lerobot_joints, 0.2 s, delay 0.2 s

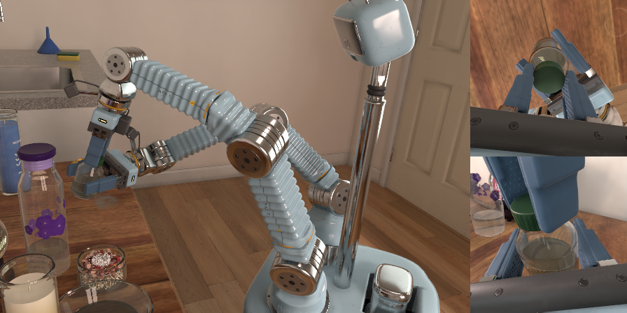R joints -50 52 -10 73 121 33 31, 543 374 869, 32 95 3, 91 -31 28, 62. L joints 0 9 6 65 -28 88 -160, 518 350 922, 33 10 -94, 35 -93 3, 39. Torso joints 254. Camera -99 1082 1303, 34 -87 -37, -92 -38 6
{"right_j1.pos": -49.7, "right_j2.pos": 51.9, "right_j3.pos": -9.5, "right_j4.pos": 72.9, "right_j5.pos": 121.1, "right_j6.pos": 33.0, "right_j7.pos": 30.6, "right_grip.pos": 66, "left_j1.pos": -0.3, "left_j2.pos": 9.0, "left_j3.pos": 6.1, "left_j4.pos": 65.1, "left_j5.pos": -27.6, "left_j6.pos": 87.8, "left_j7.pos": -159.7, "left_grip.pos": 41, "t1.pos": 254.4}

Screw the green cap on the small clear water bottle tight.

{"right_j1.pos": -49.2, "right_j2.pos": 52.1, "right_j3.pos": -9.3, "right_j4.pos": 72.2, "right_j5.pos": 118.1, "right_j6.pos": 34.0, "right_j7.pos": 33.0, "right_grip.pos": 57, "left_j1.pos": -0.3, "left_j2.pos": 9.0, "left_j3.pos": 6.3, "left_j4.pos": 65.0, "left_j5.pos": -27.8, "left_j6.pos": 88.0, "left_j7.pos": -161.2, "left_grip.pos": 69, "t1.pos": 254.5}
